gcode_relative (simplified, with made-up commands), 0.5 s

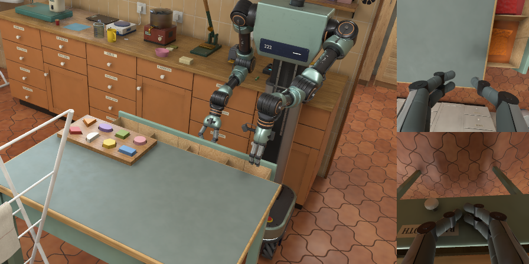R 356 -232 745, 50 1 -86, -1 100 0, 2, tips 0 -10 146, 12 9 147, -12 9 146. L 637 102 952, 5 0 -100, -100 0 -5, 28, tips 0 24 146, 12 -22 146, -12 -22 146. Base. Camera 1891 397 1811, -78 -34 -52, -45 89 9

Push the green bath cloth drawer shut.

T1 G91 G1 X68.1 Y1.2 Z-2.1 A-0.3 B-3.9 C-0.3 S2.9
T2 G91 G1 X0.0 Y0.0 Z0.0 A0.0 B0.0 C0.0 S28.2
